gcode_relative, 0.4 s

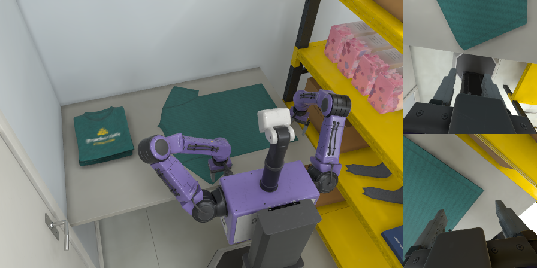R 489 -359 84, -1 2 -100, -68 -73 -1, 94. L 290 110 97, 0 0 -100, 0 -100 0, 50. Base. Camera -579 419 1423, 64 -17 -75, -25 -97 0

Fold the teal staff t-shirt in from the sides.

T1 G91 G1 X-0.3 Y-0.4 Z-0.1
